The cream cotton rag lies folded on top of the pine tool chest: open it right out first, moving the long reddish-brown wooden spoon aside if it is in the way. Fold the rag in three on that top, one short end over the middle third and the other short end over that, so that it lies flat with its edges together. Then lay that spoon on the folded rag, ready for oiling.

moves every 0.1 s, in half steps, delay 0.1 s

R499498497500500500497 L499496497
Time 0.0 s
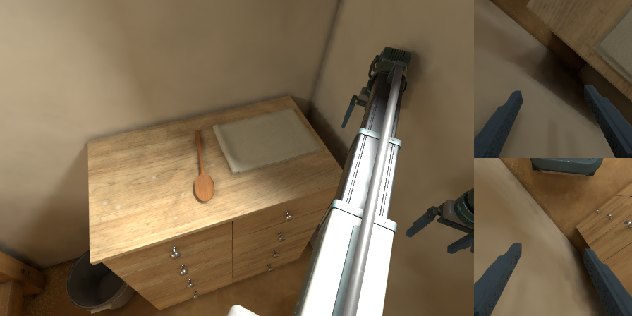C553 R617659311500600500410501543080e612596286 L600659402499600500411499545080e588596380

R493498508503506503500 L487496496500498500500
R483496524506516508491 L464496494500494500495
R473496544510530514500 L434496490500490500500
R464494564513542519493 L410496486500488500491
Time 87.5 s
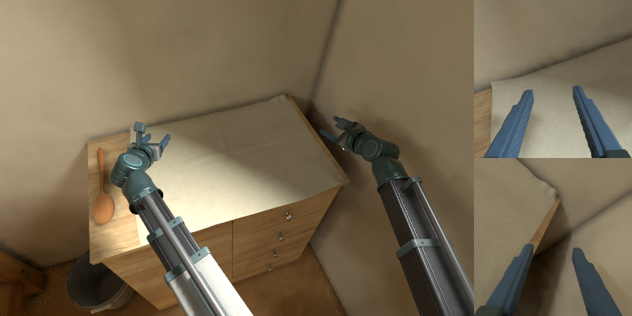C553 R577663410480550585566443549050e591631331 L443663400505550587600500494050e454631324

R520514446497496453500 L593512555491514501500
R516508446498494451500 L594506553496520501500
R514502446498494449503 L596500554498526499496
R514498446499494447500 L596496554500528500500
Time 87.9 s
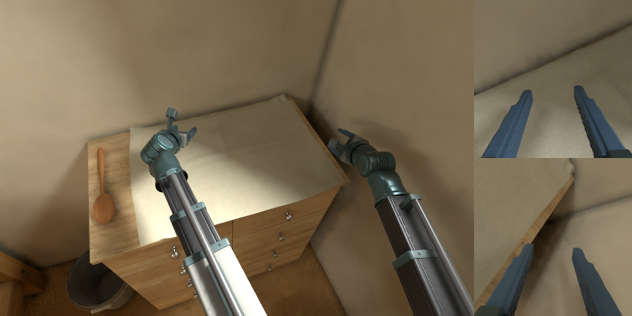C553 R581666399496555583541425552050e586631321 L463666412513555582599500484053e465631337

R514498448496494448500 L596494554500528500500
R515498450494494449500 L596494554500528500505
R512498451490494448495 L597494556500528500500
R511498455488494449500 L596494554500528500500
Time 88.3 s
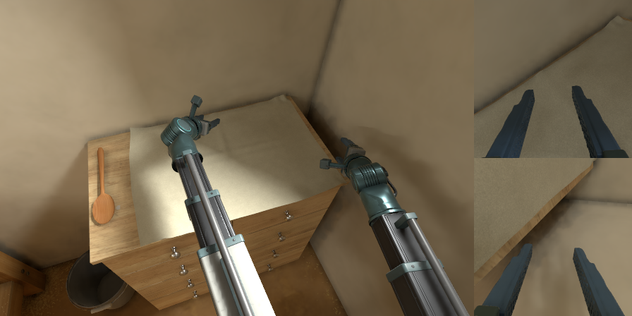C553 R584666388513555582507417555053e580631312 L483666424529555578593500464048e472631351

R507498460485494451500 L594494553500528500500
R507498467483492452505 L594494553500528500500
R505498474480492453500 L596494554500528500500
R504498482477494454500 L595496551500528500500
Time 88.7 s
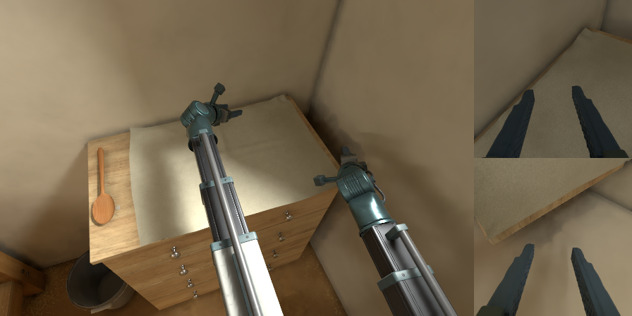C553 R586666380530556578474426563048e573631307 L503666436545555570584500446048e481631367

R500500487475494456500 L597498552500530500500
R499506491470492458500 L595502551497528503500
R496512492464492463500 L595508551494528504500
R497518495462492468500 L591516548493526508500
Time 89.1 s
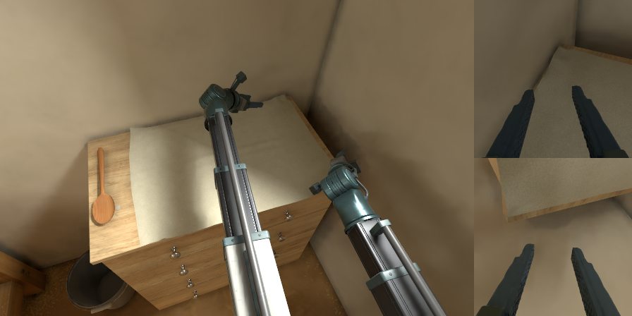C553 R586667378544557569450451572048e565631310 L523667448558557559571500430048e490631385

R495522496458490473500 L590520547492526512500
R494526498458490480500 L591524543491522514500
R494526500460494487500 L587524542489518513500
R494522500468498494500 L571520534492512512500
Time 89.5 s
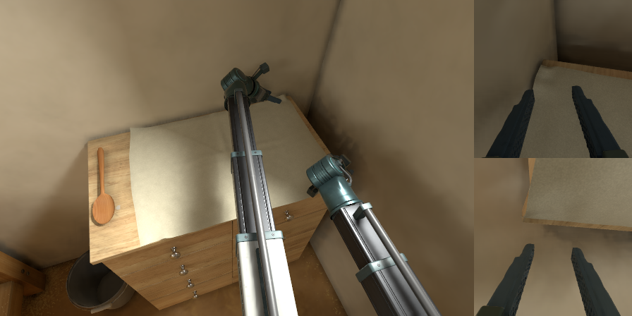C553 R585672378553565555438485577048e560631318 L543672458562565544557500418048e504631405

R494514500481502500500 L549514525494506511500
R496506499491502501500 L526504511
hold
L501494498500500500500
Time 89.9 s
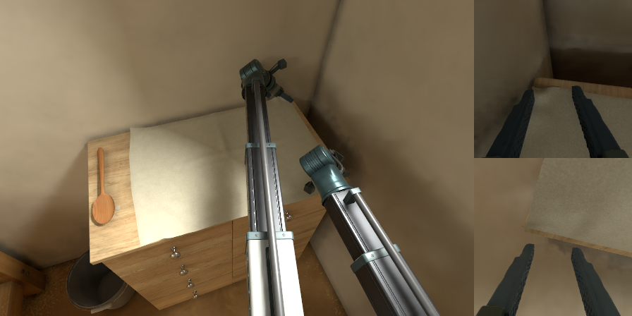C553 R583676378555571544437500578048e557631326 L554676464560571537552500415048e515631415

hold
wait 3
R503496497
hold
hold
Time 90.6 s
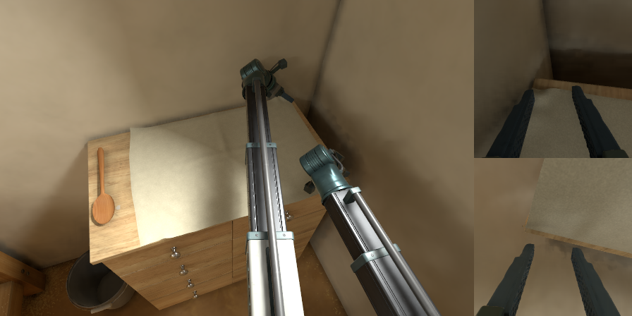C553 R584676378555571544438500578048e557631326 L554676464560571537552500415048e515631415

hold
R501506496496500505500 L506504500496500505500
R503516492492500510500 L512514502494500511500
R505520491491500514500 L516518503494500513500
R503520491489500513500 L512516502494500513500
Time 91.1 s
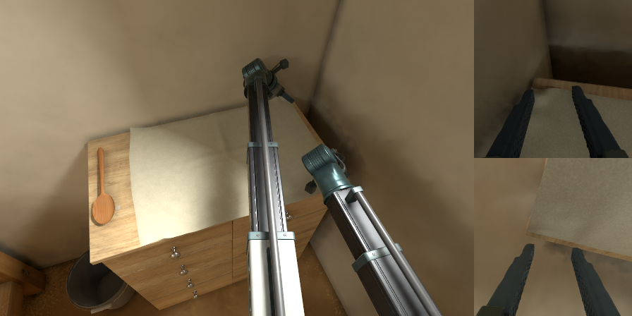C553 R584678378552574542438500578048e559631327 L555678465558574535552500415048e517631417

R500516494492500512500 L508512501492500510500
R499510496493500508500 L503508499495500509500
R501504496496500505500 L501504498496500505500
R501502498499500504500 L501500496499500504500
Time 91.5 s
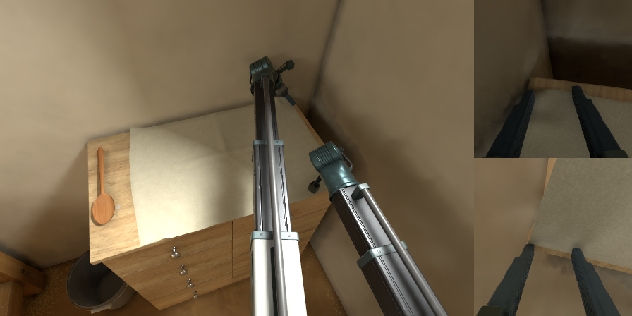C553 R584682377546581537438500578048e562631328 L557682465552580532552500415048e522631420

L501498498
R501500498499500502500 L501498498499500502500
hold
hold
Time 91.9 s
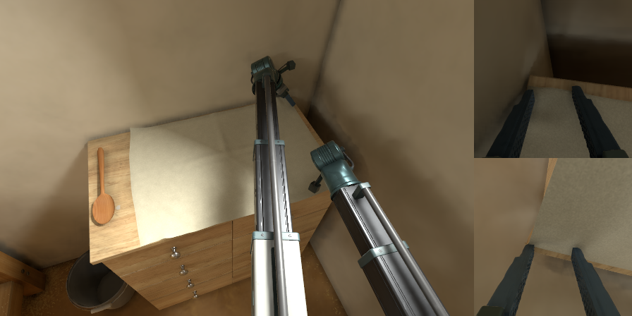C553 R584682377545582536437500578048e563631329 L557682465550581531552500415048e523631421

L501498498
L501500498499500502500
hold
hold
hold
